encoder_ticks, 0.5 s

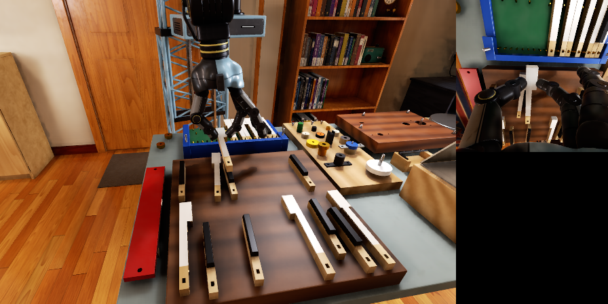R joints 26 44 10 113 -5 25 -90, 634 -169 76, 1 8 -100, 26 96 8, 17, tips 0 -22 175, 30 95 176, 0 18 177, -30 95 176. Torso joints 580. Camera 1136 -387 337, -78 37 -51, 42 91 1
2349,2549,2159,3328,1994,2330,1024,17,0,-22,175,30,95,176,0,18,177,-30,95,176,580

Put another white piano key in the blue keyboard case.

2346,2479,2161,3536,1985,2197,1049,2,0,-10,171,30,95,176,0,0,170,-30,95,176,580
